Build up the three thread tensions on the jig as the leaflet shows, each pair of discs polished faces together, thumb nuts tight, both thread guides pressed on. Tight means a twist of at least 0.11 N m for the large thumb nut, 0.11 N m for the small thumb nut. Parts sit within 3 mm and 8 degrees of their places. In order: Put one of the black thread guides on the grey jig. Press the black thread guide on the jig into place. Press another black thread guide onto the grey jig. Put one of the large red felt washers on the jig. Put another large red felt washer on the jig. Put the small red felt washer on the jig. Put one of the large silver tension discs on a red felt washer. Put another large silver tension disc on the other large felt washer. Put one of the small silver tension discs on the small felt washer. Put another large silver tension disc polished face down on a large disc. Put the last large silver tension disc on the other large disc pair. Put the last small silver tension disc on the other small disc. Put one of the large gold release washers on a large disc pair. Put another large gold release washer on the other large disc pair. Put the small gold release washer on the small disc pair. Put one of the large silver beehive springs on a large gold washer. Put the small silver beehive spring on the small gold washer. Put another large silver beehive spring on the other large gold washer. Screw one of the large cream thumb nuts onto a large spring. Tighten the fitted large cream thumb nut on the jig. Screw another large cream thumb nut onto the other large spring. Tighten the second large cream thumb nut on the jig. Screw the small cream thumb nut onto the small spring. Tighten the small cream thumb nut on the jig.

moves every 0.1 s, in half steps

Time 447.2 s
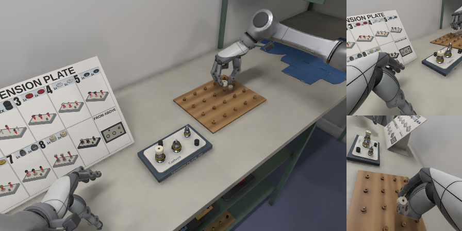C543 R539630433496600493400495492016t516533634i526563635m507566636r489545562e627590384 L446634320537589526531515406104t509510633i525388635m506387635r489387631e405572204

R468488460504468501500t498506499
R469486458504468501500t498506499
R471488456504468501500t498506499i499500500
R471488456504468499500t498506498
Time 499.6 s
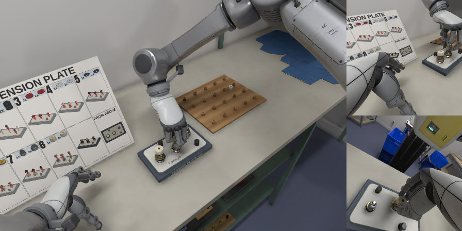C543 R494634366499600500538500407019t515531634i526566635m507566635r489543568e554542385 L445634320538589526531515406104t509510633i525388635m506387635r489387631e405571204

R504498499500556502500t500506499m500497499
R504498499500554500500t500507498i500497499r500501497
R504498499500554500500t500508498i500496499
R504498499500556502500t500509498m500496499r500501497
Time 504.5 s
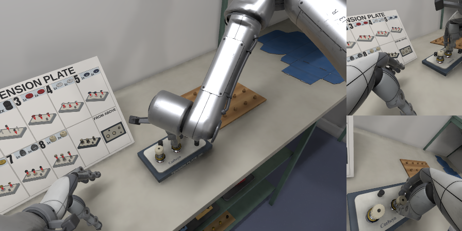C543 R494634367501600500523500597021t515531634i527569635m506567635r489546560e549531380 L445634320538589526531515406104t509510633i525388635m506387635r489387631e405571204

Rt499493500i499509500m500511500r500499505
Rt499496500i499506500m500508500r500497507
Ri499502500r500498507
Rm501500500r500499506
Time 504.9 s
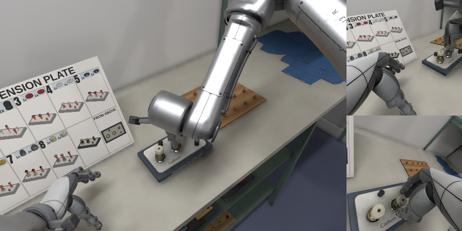C543 R494634367501600500523500597035t514525634i526577635m506577635r489544566e549531380 L445634320538589526531515406104t509510633i525388635m506387635r489387631e405571204

hold
R502500500500486500500r500500502
R502500500500466500500r500500501
R504500501500442500500
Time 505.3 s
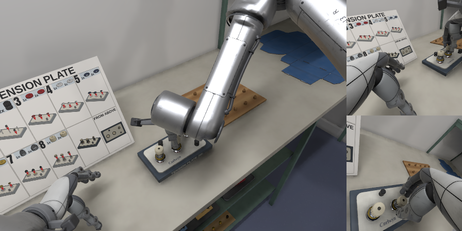C543 R494634367501600500517500599035t514525634i526576635m507577635r489544571e551532381 L445634320538589526531515406104t509510633i525388635m506387635r489387631e405571204

R504500501500424502500e564504525
R504500501500414502500
R504498499500410502500
R504498499500410502500e596512527
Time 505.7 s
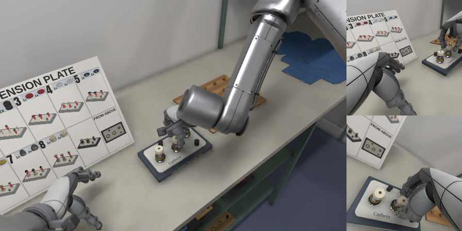C543 R494634367502600501463500593035t514525634i526576635m507577635r489544571e565533386 L445634320538589526531515406104t509510633i525388635m506387635r489387631e405571204

R504498499500410502500
R504498499500410502500e589508513
R504500499498410501500
R502498499498410501500
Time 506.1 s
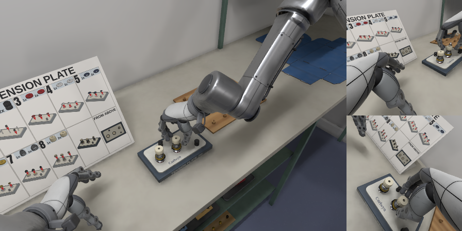C543 R494634367501600502411500545035t514525634i525576635m507577635r489544571e582534388 L445634320538589526531515406104t509510633i525388635m506387635r489387631e405571204

R502498499498410501500e534484494
R502498500498410501500
R502498500498410501500
R500496500498410501500
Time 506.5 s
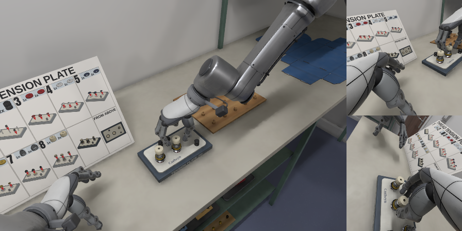C543 R494634366500600502402500483035t514525634i525576635m507577635r489544571e585529386 L445634320537589526531515406104t509510633i525388635m506387635r489387631e405572204

R502496500498410500500
R500496500498410500500e429488489
R500496500498410500500e441522505
R502500500499410498500e451548515
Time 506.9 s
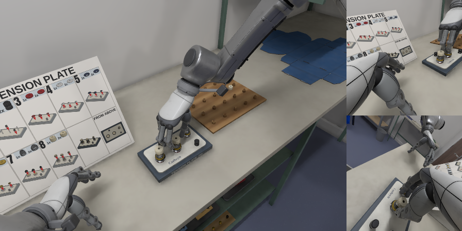C543 R493634366498600501426499433035t514525634i525576635m507576635r489544571e573526384 L445634320537589526531515406104t509510633i525388635m506387635r489387631e405571204

R504500501499410498500e455562518
R502500500500410498500e454572520
R502500500500410498500e447572514
R502500500501410496500
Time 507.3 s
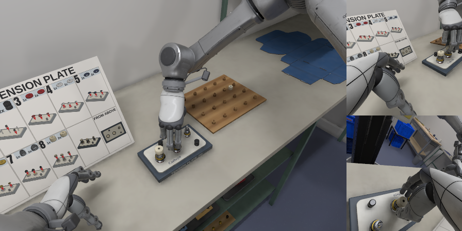C543 R494634366497600500490500401035t514525634i525576635m507576635r489544571e566538388 L445634320537589526531515406104t509510633i525388635m506387635r489387631e405571204

R500498498501410496500
R499496498500410498500
R499498496500412498500
R501498496500426498500
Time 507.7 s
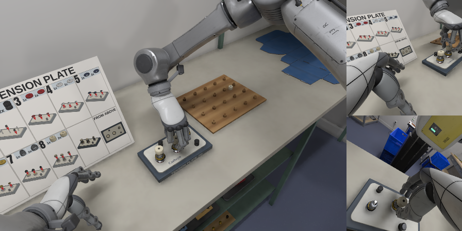C543 R494634366498600499551500414035t514525634i525576635m507576635r489544571e551541384 L445634320537589526531515406104t509510633i525388635m506387635r489387631e405571204

R500498498500444498500
R502496499500466498500
hold
hold
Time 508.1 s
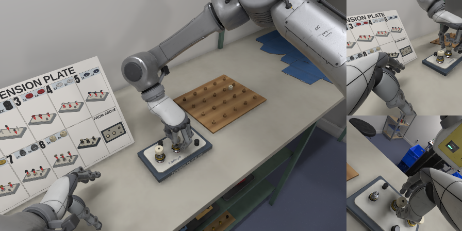C543 R494634366499600499573500431035t514525634i525576635m507576635r489544571e546541382 L445634320538589526531515406104t509510633i525388635m506387635r489387631e405571204

hold
Rt501503500i500497500m500497500
Rt501506500i500495500m500495500
Ri500495500m500495500
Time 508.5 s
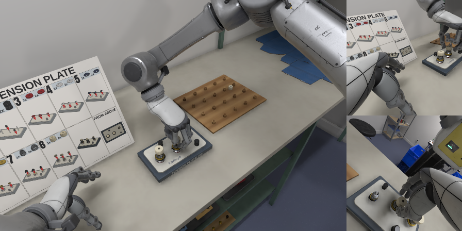C543 R494634366499600499573500431028t515529634i526573635m507573635r489544571e546541382 L445634320538589526531515406104t509510633i525388635m506387635r489387631e405571204

Rt501505500i500495500m500495500
Rt500499500i500495500m500495500
Rt500499500i500495500m500495500
Ri500495500m500495500
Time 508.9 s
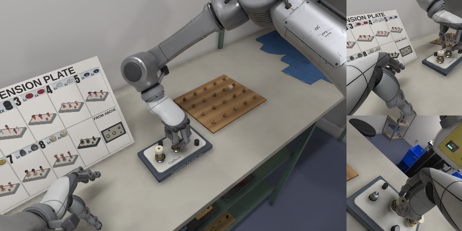C543 R494634366499600499572500431022t515529635i526567636m507567635r489544571e545541382 L445634320538589526531515406104t509510633i525388635m506387635r489387631e405571204

Ri500495500m500495500
Ri500494500m500494500
Rt500504499i500498499m500498499
Rt501509498i499498499m499497498r500500498
Rt501512497i499497498m499497497r500500497
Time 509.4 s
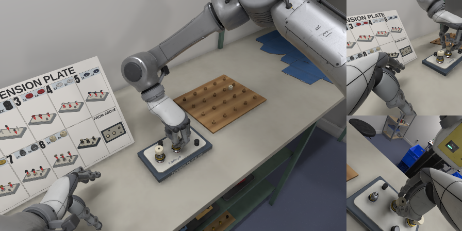C543 R494633366499600499572500431019t515529634i526565636m507565636r489544571e546541382 L445634320538589526531515406104t509510633i525388635m506387635r489387631e405571204

Rt501510498m499496498r500500497
Rt501509498i499495498m500495498r500500497
R502498499500502500500t500509498r500500497
R502500500500514500500t500509498r500500497
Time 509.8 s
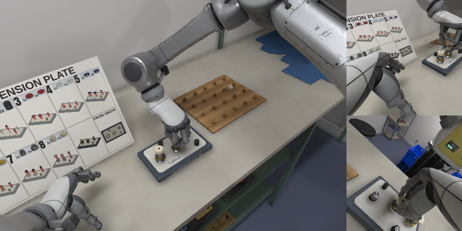C543 R494634366499600499572500431018t515531634i526565635m507565635r489544567e545541382 L445634320538589526531515406104t509510633i525388635m506387635r489387631e405571204

R502500500500528500500t500509498r500501497
R502500500500542500500t500509498r500501497
R502500500500550500500t500509498r500501497e530504513
R502500500500554502500t500509498r500501497
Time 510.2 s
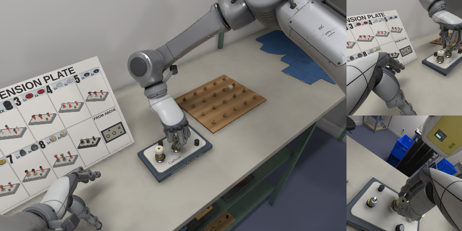C543 R494634366500600499551500414018t515531634i526565635m507565635r489545563e550542384 L445634320538589526531515406104t509510633i525388635m506387635r489387631e405571204

R502500500500556502500t500509498
R502500500500556502500t500509498r500501498
R502500500500556500500t500508498r500501499
R502498500500556500500t500508498
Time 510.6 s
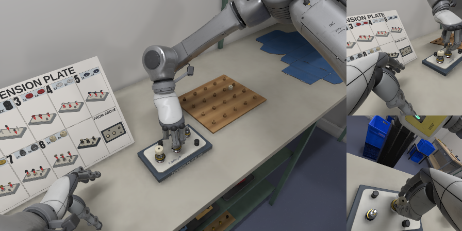C543 R494634366499600500514500401018t515531634i526565635m507565635r489546560e560541387 L445634320537589526531515406104t509510633i525388635m506387635r489387631e405571204

R502498500500556502500t500509498
R504498501500556502500t500509498e547492509
R504498499500556502500t500509498
R504500499500556502500t499508498m500494498
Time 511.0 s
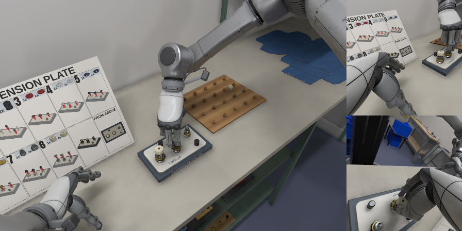C543 R494634366499600500474500404018t515531634i526565635m507565635r489546560e569539389 L445634320538589526531515406104t509510633i525388635m506387635r489387631e405571204

R504500499500554502500t499508498
R504500499500554500500t499509498
R504500499500556500500t499509498
R504500499500556502500t499509498
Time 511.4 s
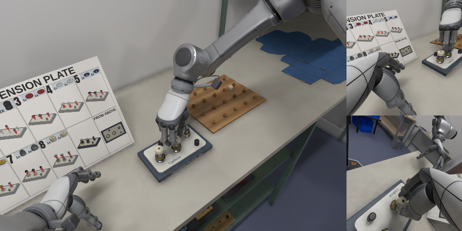C543 R493634366500600500438500421018t515531634i525565635m507565636r489546560e578537389 L445634320538589526531515406104t509510633i525388635m506387635r489387631e405571204

R504500499500554502500t499509498
R506500499500554500500t499509498
R506500499502556500500t499508498
R507500497502556500500t499508498
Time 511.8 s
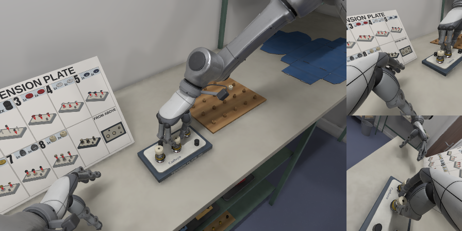C543 R493634367500600500415500447018t515531634i526565635m507566636r489546560e583532388 L445634320538589526531515406104t509510633i525388635m506387635r489387631e405571204

R507498497500554500500t499508498
R505500497500554500500t499508498m499494498
R505500497500556500500t499508498
R505498497502556500500t499508498m499493497
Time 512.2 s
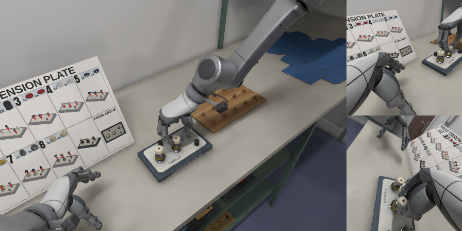C543 R493634367500600500401500489018t515531634i526565635m507566636r489546560e582525385 L445634320538589526531515406104t509510633i525388635m506387635r489387631e405571204

R505498497502556500500t499508498e473476485
R505498497502554500500t498507498
R505498497500554500500t498508498e469488491
R505498497500554500500t498507498e472500497
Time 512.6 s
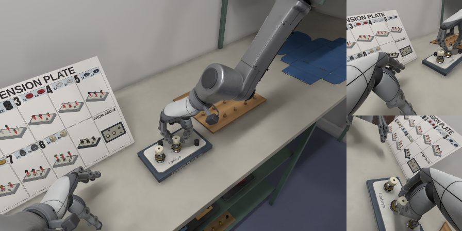C543 R493634367499600500404499528018t515531634i526565635m506566636r489546560e577521382 L445634320538589526531515406104t509510633i525388635m506387635r489387631e405571204

R505498497502556499500t498507498e474512504
R505500497502556499500t498508498e475522509
R505500497502556499500t498507498e473528510
R505498497500554498500t498507498e471532512
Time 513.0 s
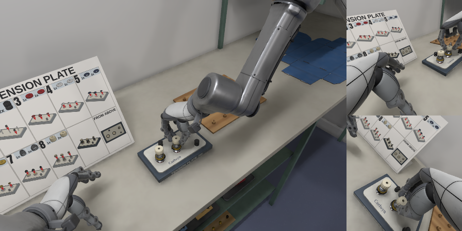C543 R494634367500600501423500564018t515531634i526565635m506566636r489546560e573525384 L445634320538589526531515406104t509510633i525388635m506387635r489387631e405571204

R505498497500554498500t498507498e469536511
R505498497502554500500t498507499
R505498495502556500500t497507498
R503498497500556498500t497507498m500493497
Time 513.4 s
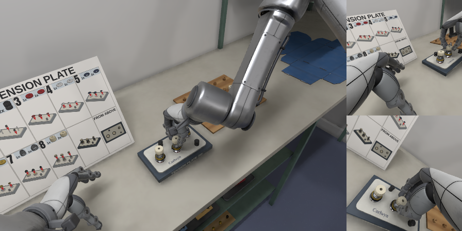C543 R494634367500600501449500586018t515531634i526565635m506566636r489546560e566529384 L445634320538589526531515406104t509510633i525388635m506387635r489387631e405571204

R503498497500556498500t497507498e450516494
R503498497500554498500t497507498
R503498497500554500500t497507498i499495499
R503498497500556498500t497507498
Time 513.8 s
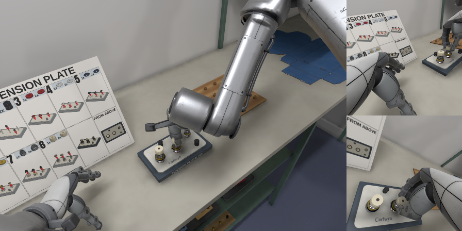C543 R494634367501600500486500599018t515531634i526565635m507565636r489546560e556531383 L445634320538589526531515406104t509510633i525388635m506387635r489387631e405571204

R503498497500552498500t497508498
R503498497500540498500t497508498
R503498497500526500500t497508498
R503498497500514500500t497508498
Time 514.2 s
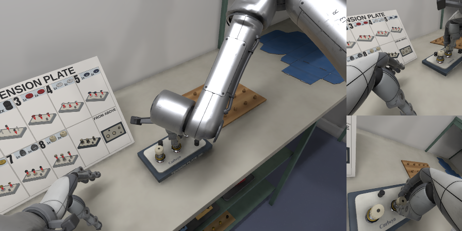C543 R494634367501600500521500598018t515531634i526565636m507565635r489546560e550532380 L445634320538589526531515406104t509510633i525388635m506387635r489387631e405571204

Rt497508498
Rt497508498
Rt497508498
Rt498505499i499497499m500496498
Rt499501500i500499500m500499500
Rt500499500i500501500m500501500
hold
Rt500499500i500501500m500501500
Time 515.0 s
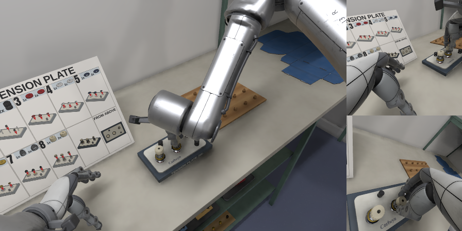C543 R494634367501600500524500597021t515530634i526567636m507567636r489546560e549532380 L445634320538589526531515406104t509510633i525388635m506387635r489387631e405571204

Rt500499500i500501500
Rt499496500i500503500m500503500
Rt499493500i500510499m500510499r500498504
Ri499511499m500510499r500499506
Rt500498500i499506500m500506500r500499506
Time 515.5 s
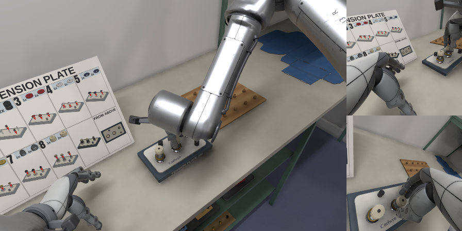C543 R494634367501600500523500597032t514525634i526573635m507573635r489545562e549532380 L445634320538589526531515406104t509510633i525388635m506387635r489387631e405571204

Rt500501500m500501500r500499506
Rm500499500r500499505
R502500500500494500500r500499504
R502500499500476500500
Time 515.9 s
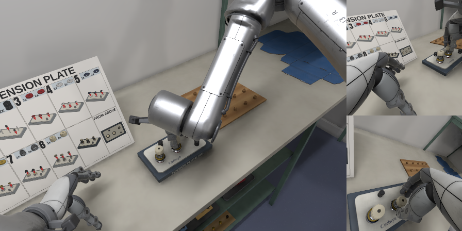C543 R494634367501600500522500598035t514525634i525576636m507577635r489544570e549532380 L445634320538589526531515406104t509510633i525388635m506387635r489387631e405571204

R502500499500454500500
R504500499500432500500
R504500501500418502500e572508527
R504500501500412502500
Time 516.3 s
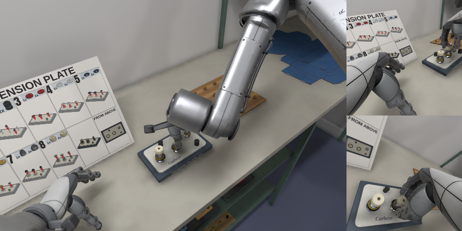C543 R494634367502600501478500598035t514525634i525576636m507577635r489544571e559533384 L445634320538589526531515406104t509510633i525388635m506387635r489387631e405571204

R504498499500410502500
R504498499500410502500e597512523
R504500499498410501500
R502498499498410501500e584504510
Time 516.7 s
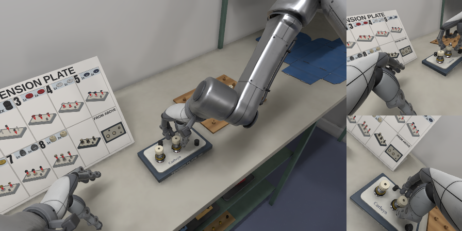C543 R494634367502600502424500565035t514525634i525576636m507576635r489544571e577534388 L445634320538589526531515406104t509510633i525388635m506387635r489387631e405572204

R504498499498408501500
R502498500500408502500e548488497
R502498500498410501500
R502496500498410501500
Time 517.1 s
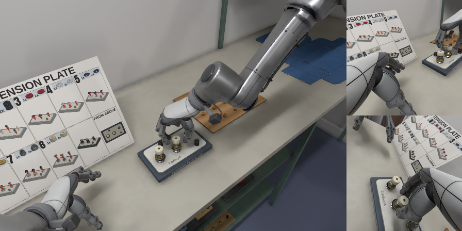C543 R494634367501600502400501506035t514525634i525576636m507576635r489544571e587532388 L446634320537589526531515406104t509510633i525388635m506387635r489387631e405572204

R500496500498410501500
R500496500498412501500e435460480
R500496500498410500500
R502498500498410500500e432504494
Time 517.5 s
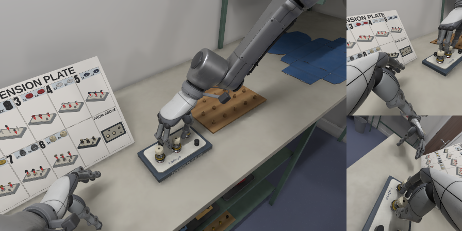C543 R494634366499600502416500445035t514525634i525576636m507576635r489544571e577524384 L445634320537589526531515406104t509510633i525388635m506387635r489387631e405571204

R500498500498410500500e449536508
R504500501499410498500e457558518
R504498501501410496500e454566520
R504498501500410498500e453572518
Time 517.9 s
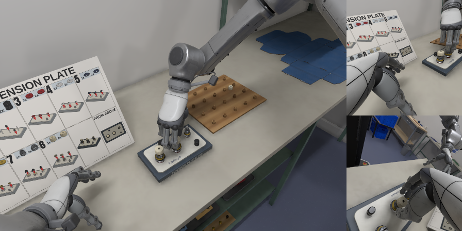C543 R494634366498600501459500409035t514525634i525576636m507576635r489544571e568533386 L445634320537589526531515406104t509510633i525388635m506387635r489387631e405571204

R502500500499410498500e441562507
R500500500499410496500
R499498498501410496500
R499498498500410498500
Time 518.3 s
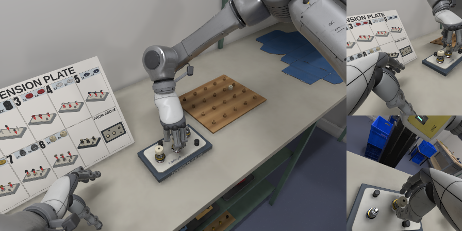C543 R494634367498600499530500404035t514525634i525576636m507576635r489544571e556541386 L445634320537589526531515406104t509510633i525388635m506387635r489387631e405571204

R500498498500416498500
R500498498502434499500
R500498498502456499500
R502498499500478498500
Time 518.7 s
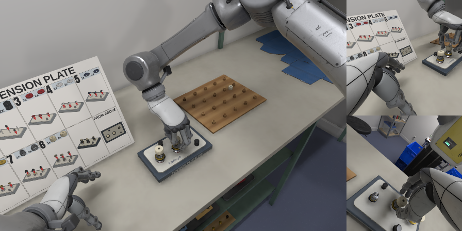C543 R494634366499600499570500429035t514525634i525576636m507576635r489544571e546541382 L445634320538589526531515406104t509510633i525388635m506387635r489387631e405571204

R502498499
R502498499500498500500
hold
hold
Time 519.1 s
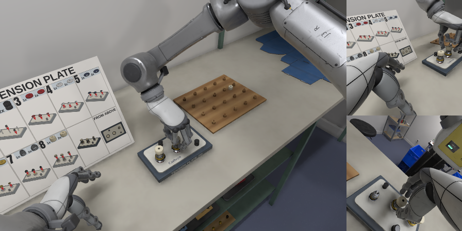C543 R494634366499600499573500432035t514525634i525576636m507576635r489544571e545541381 L445634320538589526531515406104t509510633i525388635m506387635r489387631e405571204

Rt500502500i500496500m500498500
Rt501505500i500494500m500495500
Ri500494500
Rt501504500i500494500m500495500
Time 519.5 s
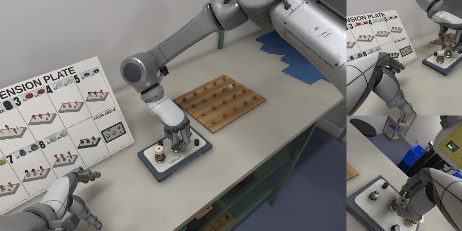C543 R494634366499600499573500432026t515529634i525571636m507572635r489544571e545541381 L445634320538589526531515406104t509510633i525388635m506387635r489387631e405571204

Rt501504500i500494499m500495500
Ri500494499m500495500
Rt500499500i500494500m500495500
Ri500499500m500495500
